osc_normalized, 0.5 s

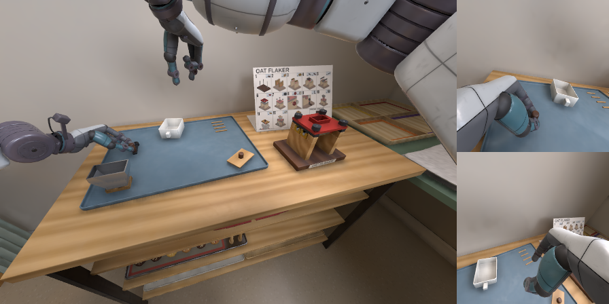R 793 71 290, 17 20 -96, 76 -64 0, 26, tips 21 26 153, 22 90 155, 9 54 93. L 786 329 46, 22 -67 -71, -95 -30 0, 3, tips 21 -42 153, 24 -76 155, 9 -54 80. Camera 263 -9 401, 78 -8 -62, -11 -99 0

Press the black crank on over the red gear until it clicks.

[0.000, 0.000, 0.000, 0.000, 0.000, 0.000, 0.56, 0.000, 0.000, 0.000, 0.000, 0.000, 0.000, 0.000, 0.000, 0.000, -0.007, -0.011, 0.074, 0.000, 0.007, 0.000, 1.00, 0.000, 0.000, 0.000, 0.000, 0.000, 0.000, 0.000, -0.013, -0.009]
